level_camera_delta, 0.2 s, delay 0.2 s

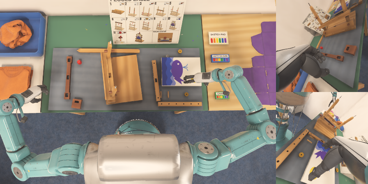R 325 1014 233, 0 100 0, -99 0 16, 96, tips 15 -12 123, 21 106 124, 4 106 125. L -496 979 153, -4 100 1, -57 -1 -82, 31, tips 15 -24 124, 24 -70 125, 7 -70 125. Base. Camera 1154, 0 98 18, 100 0 0

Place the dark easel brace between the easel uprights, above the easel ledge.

R500500500t500500500 L533500556501534502501t500500500i500500500m500500500
